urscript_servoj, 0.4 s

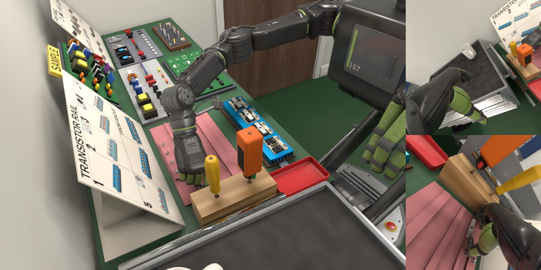R joints 87 14 -86 45 112 -62 -63, 644 -36 819, 17 -2 -99, 9 100 0, 29, tips 16 16 108, 16 76 108, 7 44 67, -9 40 60, -21 40 55. L joints 102 50 -46 98 76 -115 38, 459 289 1123, 0 0 -100, -100 0 0, 96, tips 15 12 123, 21 -106 124, 4 -106 125, -13 -107 122, -28 -104 102. Torso joints 275. Base. Camera 814 425 1431, -30 -67 -68, -87 49 -10
servoj([1.5133, 0.2386, -1.4973, 0.7926, 1.9534, -1.0813, -1.1004]) # right
rq_move(177) # right
set_thumb([0.016, 0.016, 0.108]) # right
set_index([0.016, 0.076, 0.108]) # right
set_middle([0.007, 0.044, 0.067]) # right
set_ring([-0.009, 0.040, 0.060]) # right
set_little([-0.021, 0.040, 0.055]) # right
servoj([1.7775, 0.8752, -0.8034, 1.7067, 1.3297, -2.0119, 0.6708]) # left
rq_move(0) # left
set_thumb([0.015, 0.012, 0.123]) # left
set_index([0.021, -0.106, 0.124]) # left
set_middle([0.004, -0.106, 0.125]) # left
set_ring([-0.013, -0.107, 0.122]) # left
set_little([-0.028, -0.104, 0.102]) # left
set_torso([0.275])
set_base([0.000, 0.000, 0.0000])

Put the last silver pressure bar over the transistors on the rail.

servoj([1.5983, 0.3452, -1.5443, 1.0402, 1.9582, -1.0672, -0.9301]) # right
rq_move(217) # right
set_thumb([0.016, 0.021, 0.106]) # right
set_index([0.016, 0.073, 0.107]) # right
set_middle([0.007, 0.044, 0.065]) # right
set_ring([-0.010, 0.041, 0.058]) # right
set_little([-0.021, 0.041, 0.052]) # right
servoj([1.7835, 0.8767, -0.8089, 1.7066, 1.3334, -2.0103, 0.6723]) # left
set_base([0.000, 0.000, -0.0002])
